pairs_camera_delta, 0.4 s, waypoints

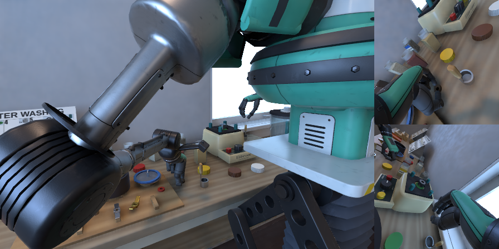R 311 -46 958, -23 94 25, -97 -24 0, 10, tips 15 35 124, 21 59 125, 4 60 125, -12 60 122, -27 62 109. L -22 204 649, 3 97 24, -13 24 -96, 8, tips 18 -30 107, 18 -62 108, 7 -45 64, -10 -42 58, -22 -41 52. Base. Camera 343, -3 -97 -24

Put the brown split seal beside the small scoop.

R: position x=+0 y=+0 z=+0 grip=+1 thumb thumb_x=+0 thumb_y=+0 thumb_z=+0 index index_x=+0 index_y=+0 index_z=+0 middle middle_x=+0 middle_y=+0 middle_z=+0 ring ring_x=+0 ring_y=+0 ring_z=+0 little little_x=+0 little_y=+0 little_z=+0 | L: position x=-1 y=+0 z=+0 grip=+1 thumb thumb_x=+0 thumb_y=+1 thumb_z=+0 index index_x=+0 index_y=-1 index_z=+0 middle middle_x=+0 middle_y=+0 middle_z=+0 ring ring_x=+0 ring_y=+0 ring_z=+0 little little_x=+0 little_y=+0 little_z=+0 | base forward=+0 left=+0 turn_left=+0.0
